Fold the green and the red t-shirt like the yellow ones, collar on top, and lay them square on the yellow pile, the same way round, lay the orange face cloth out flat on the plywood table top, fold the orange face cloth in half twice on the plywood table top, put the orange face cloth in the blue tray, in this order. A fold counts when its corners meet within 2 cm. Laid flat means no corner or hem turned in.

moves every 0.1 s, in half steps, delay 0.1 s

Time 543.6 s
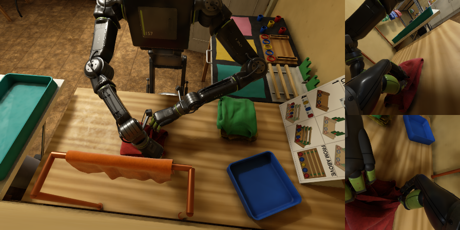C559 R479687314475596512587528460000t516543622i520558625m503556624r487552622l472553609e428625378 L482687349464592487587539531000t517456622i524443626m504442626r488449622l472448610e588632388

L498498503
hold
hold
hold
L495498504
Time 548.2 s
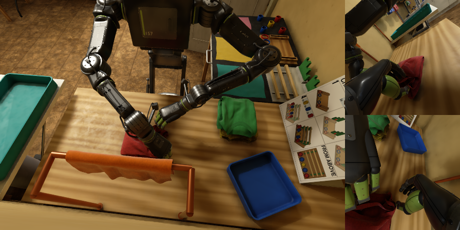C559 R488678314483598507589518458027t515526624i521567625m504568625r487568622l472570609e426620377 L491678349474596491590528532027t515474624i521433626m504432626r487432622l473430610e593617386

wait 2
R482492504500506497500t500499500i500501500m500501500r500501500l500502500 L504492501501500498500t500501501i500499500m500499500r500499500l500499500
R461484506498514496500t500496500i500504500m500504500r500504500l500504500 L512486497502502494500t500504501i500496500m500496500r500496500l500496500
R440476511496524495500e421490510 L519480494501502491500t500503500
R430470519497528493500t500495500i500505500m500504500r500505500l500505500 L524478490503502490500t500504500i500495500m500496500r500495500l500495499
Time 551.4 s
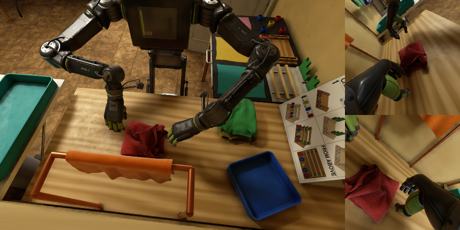C559 R447669342500600504491504401040t515519624i521574625m504574625r487575622l472577609e379621398 L511669326500600500600500508040t515480625i521426626m504425626r487425622l473423610e586609379

hold
hold
B501501496
B503502484
B506504467
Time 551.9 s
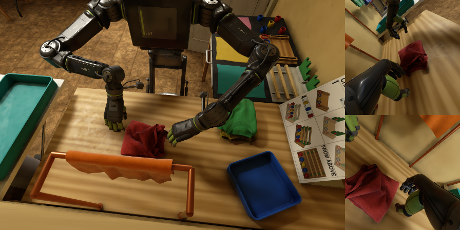C559 R445669342500600504489503401040t515519624i521574625m504574625r487575622l472577609e379621400 L509669325500600500600500507040t515480625i521426626m504425626r487425622l473423610e585609377

B510506451
B512508440
L500500500 B513508435
B513508435
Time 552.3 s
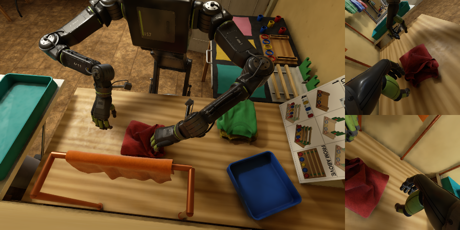C559 R428669345501600504472504404040t515519624i521574625m504574625r487575622l472577609e373621414 L488669318500600500599500489040t515480625i521426626m504425626r487425622l473423610e571609356

B512508440
B510506450
B507504464
B503502481
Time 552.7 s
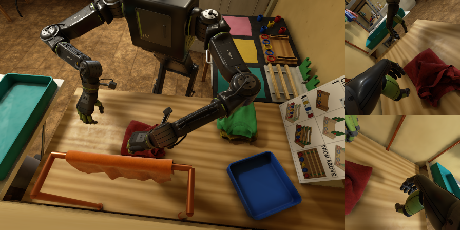C559 R414669351501600503458504410040t515519624i521574625m504574625r487575622l472577609e369621428 L469669315500600500597500474040t515480625i521426626m504425626r487425622l473423610e557609340

hold
hold
hold
hold
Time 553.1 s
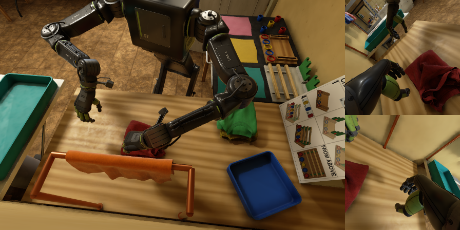C559 R413669353501600503457503410040t515519624i521574625m504574625r487575622l472577609e369621429 L468669315500600500596500473040t515480625i521426626m504425626r487425622l473423610e556609339

R500500500
hold
hold
R502498504
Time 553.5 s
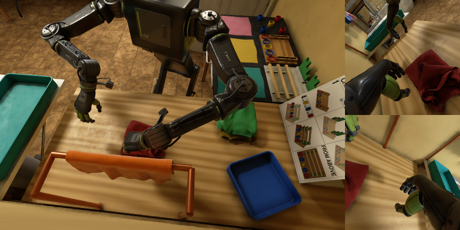C559 R413669352501600503457504410040t515519624i521574625m504574625r487575622l472577609e369621429 L467669315500600500596500473040t515480625i521426626m504425626r487425622l473423610e556609339

R513498507500506500500 L492498504500502500500
R526502509500512500500 L482502504498506499500
R542506510500520500500 L470506503498510499500
R552510513500526500500 L462510505500514497500
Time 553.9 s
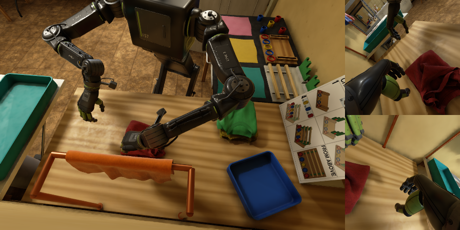C559 R418670354502600503449504414040t515519624i521574625m504574625r487575622l472577609e372623424 L464670316501600500595499469040t515480625i521426626m504425626r487425622l473423610e552610338

R558512515501528498500 L458512507500514497500
R557512514501528498500 L457514509498514499500
R556516511503530500500 L460516508497514498500
R557520509503530500500e555522451 L460520508498514496500
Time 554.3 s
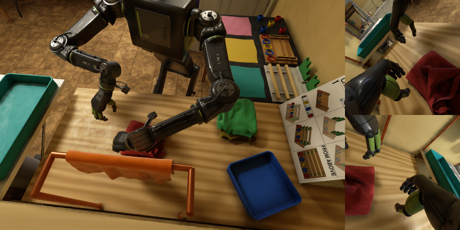C559 R431673356504600504431505427040t515519624i521574625m504574625r487575622l472577609e382629414 L454674317503600499591497459040t515480625i521426626m504425626r487425622l473423610e540613337

R553524506500530500500e551506453 L461524509498514496500
R549528503500528500500e548494453 L463528510498514499500
R546532501501528498500e549492456 L463532510497514498500
R543534501501528498500e549490459 L466534510497512498500
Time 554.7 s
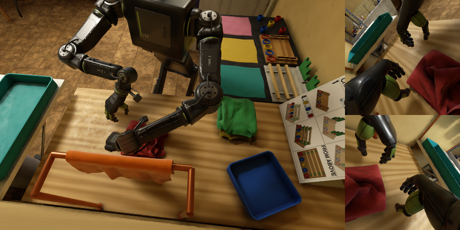C559 R442680356505600503417506444040t515519624i521574625m504574625r487575622l472577609e393630404 L446680318505600498586495450040t515480625i521426626m504425626r487425622l473423610e528616338

R535530503501522498500e540488467 L473528510497510498500
R524522500501516498500e529488477 L481520509498506499500
R512510501e513494489 L491510506498504499500
R503500502500502500500e502498497
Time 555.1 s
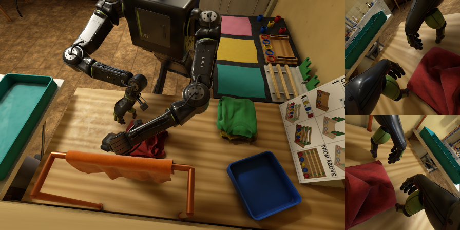C559 R447685356506600503411507455040t515519624i521574625m504574625r487575622l472577609e399628399 L442685320506600496583493445040t515480625i521426626m504425626r487425622l473423610e521619340

R500498503e500500500
R500498503 L500496503
hold
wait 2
R498498503
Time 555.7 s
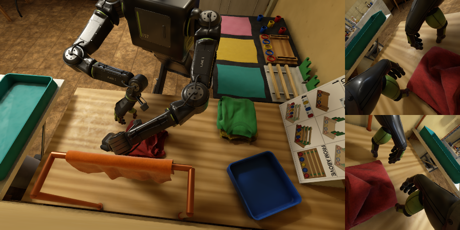C559 R447685356506600503411507455040t515519624i521574625m504574625r487575622l472577609e399628398 L442685320506600496583493445040t515480625i521426626m504425626r487425622l473423610e521619340

hold
hold
hold
R498506499 L500506503
R497518498 L501516506
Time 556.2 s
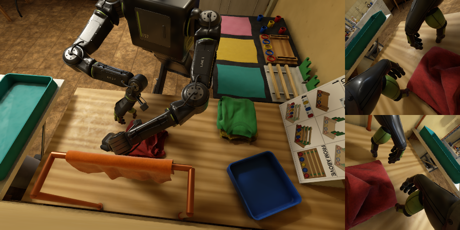C559 R447686356506600503411507455040t515519624i521574625m504574625r487575622l472577609e399628399 L442686320506600496583493445040t515480625i521426626m504425626r487425622l473423610e521619340

R494530498498502499500 L500528510502498501500
R492534497 L498534513
R492530497 L499530512
R494522498 L500520510
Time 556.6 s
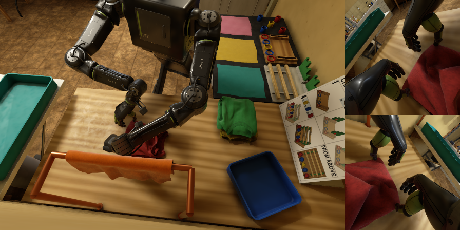C559 R446693355506600503410507456040t515519624i521574625m504574625r487575622l472577609e399631400 L442693321506600497584493446040t515480625i521426626m504425626r487425622l473423610e521623341

R497512500 L501510506
hold
L500498503
hold
hold
